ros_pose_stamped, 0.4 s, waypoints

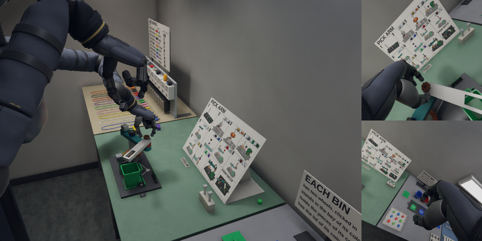R 420 -300 557, 0 0 -100, 98 19 0, 23, tips 14 21 124, 15 74 125, 6 43 74, -10 40 66, -21 39 59. L 475 134 196, -1 -2 -100, -100 -4 1, 18, tips 15 -23 124, 15 -70 125, 7 -43 74, -10 -40 66, -21 -39 59. Base. Camera 426 -872 788, 17 87 -47, 98 -18 1
right_pose: {position: {x: 0.4200, y: -0.3004, z: 0.5569}, orientation: {x: -0.635, y: -0.772, z: -0.001, w: 0.000}}
right_gripper: {position: 0.0228}
right_thumb: {thumb_x: 0.0145, thumb_y: 0.0207, thumb_z: 0.1241}
right_index: {index_x: 0.0148, index_y: 0.0736, index_z: 0.1251}
right_middle: {middle_x: 0.0064, middle_y: 0.0433, middle_z: 0.0740}
right_ring: {ring_x: -0.0098, ring_y: 0.0399, ring_z: 0.0657}
right_little: {little_x: -0.0211, little_y: 0.0387, little_z: 0.0593}
left_pose: {position: {x: 0.4745, y: 0.1337, z: 0.1960}, orientation: {x: 0.720, y: -0.694, z: 0.003, w: 0.009}}
left_gripper: {position: 0.0182}
left_thumb: {thumb_x: 0.0155, thumb_y: -0.0234, thumb_z: 0.1243}
left_index: {index_x: 0.0152, index_y: -0.0701, index_z: 0.1254}
left_middle: {middle_x: 0.0066, middle_y: -0.0431, middle_z: 0.0739}
left_ring: {ring_x: -0.0098, ring_y: -0.0403, ring_z: 0.0660}
left_little: {little_x: -0.0211, little_y: -0.0386, little_z: 0.0594}
base: {forward: 0.0000, left: 0.0000, turn_left: 0.000}

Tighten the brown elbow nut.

right_pose: {position: {x: 0.4204, y: -0.3006, z: 0.5568}, orientation: {x: -0.635, y: -0.772, z: -0.001, w: 0.001}}
right_gripper: {position: 0.0232}
right_thumb: {thumb_x: 0.0146, thumb_y: 0.0206, thumb_z: 0.1242}
right_index: {index_x: 0.0148, index_y: 0.0733, index_z: 0.1251}
right_middle: {middle_x: 0.0063, middle_y: 0.0437, middle_z: 0.0734}
right_ring: {ring_x: -0.0099, ring_y: 0.0400, ring_z: 0.0657}
right_little: {little_x: -0.0208, little_y: 0.0386, little_z: 0.0592}
left_pose: {position: {x: 0.4735, y: 0.1334, z: 0.1917}, orientation: {x: 0.872, y: -0.489, z: 0.000, w: 0.005}}
left_gripper: {position: 0.0184}
left_thumb: {thumb_x: 0.0157, thumb_y: -0.0237, thumb_z: 0.1243}
left_index: {index_x: 0.0152, index_y: -0.0695, index_z: 0.1254}
left_middle: {middle_x: 0.0066, middle_y: -0.0432, middle_z: 0.0741}
left_ring: {ring_x: -0.0099, ring_y: -0.0397, ring_z: 0.0655}
left_little: {little_x: -0.0208, little_y: -0.0386, little_z: 0.0594}
base: {forward: 0.0002, left: 0.0000, turn_left: 0.000}
